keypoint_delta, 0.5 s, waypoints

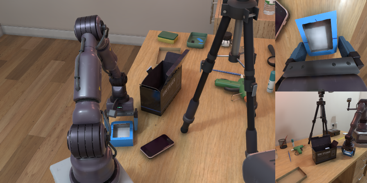R -104 845 894, 0 95 -30, -100 0 -1, 94. Camera 1627, -3 61 79, 100 5 0

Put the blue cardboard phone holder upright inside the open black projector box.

R500511525492479453510479453
